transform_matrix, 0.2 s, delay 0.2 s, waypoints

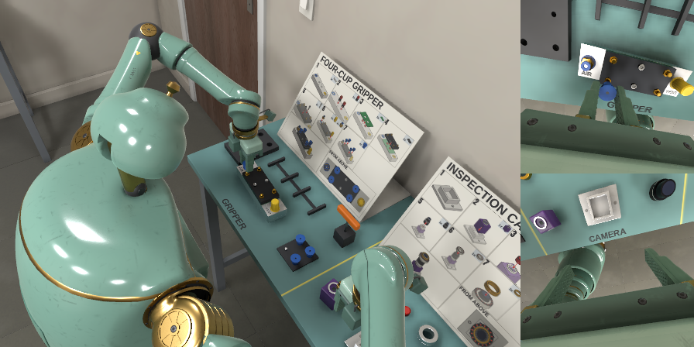R 375 -333 996, -1 0 -100, 0 -100 0, 110. L 450 243 890, 1 0 -100, -6 -100 0, 24. Base. Camera 30 -563 1828, 34 59 -73, 87 -50 0
right matrix: 1.000 0.001 -0.013 0.375 0.001 -1.000 0.002 -0.333 -0.013 -0.002 -1.000 0.996; gripper: 0.110
left matrix: 0.998 -0.057 0.005 0.450 -0.057 -0.998 0.004 0.243 0.005 -0.004 -1.000 0.890; gripper: 0.024
base: 0.000 0.000 0.000

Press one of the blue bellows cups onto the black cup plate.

right matrix: 1.000 0.000 0.001 0.376 0.000 -1.000 0.000 -0.333 0.001 0.000 -1.000 0.996
left matrix: 0.998 -0.056 0.004 0.449 -0.056 -0.998 -0.002 0.242 0.004 0.002 -1.000 0.873; gripper: 0.014
